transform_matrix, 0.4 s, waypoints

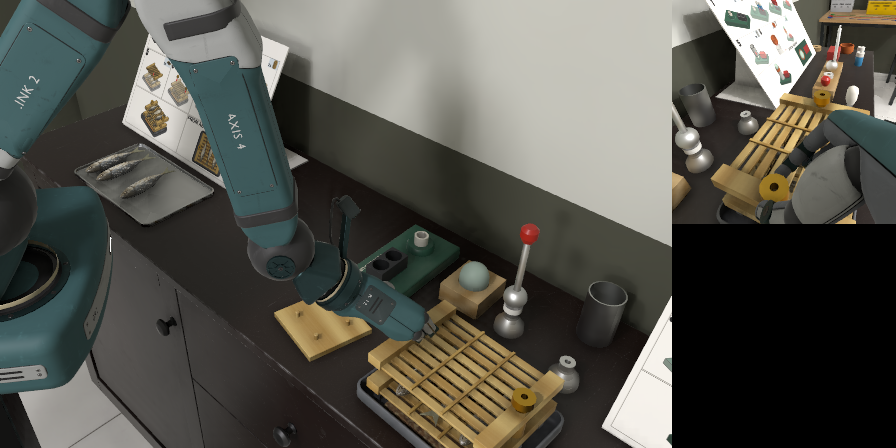R 544 -10 962, 44 49 -76, 63 -76 -13, 14, tips 15 25 124, 15 65 125, 6 44 63. Base. Camera 343 -625 1597, 12 79 -60, 99 -15 1
matrix: 0.640 0.633 0.436 0.544 0.424 -0.763 0.487 -0.010 0.641 -0.127 -0.757 0.962; gripper: 0.014; thumb: 0.015 0.025 0.124; index: 0.015 0.065 0.125; middle: 0.006 0.044 0.063
base: 0.000 0.000 0.000

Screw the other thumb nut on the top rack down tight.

matrix: 0.572 0.812 0.113 0.547 0.733 -0.569 0.373 -0.008 0.367 -0.130 -0.921 0.964; gripper: 0.023; thumb: 0.015 0.020 0.124; index: 0.015 0.074 0.125; middle: 0.006 0.042 0.070
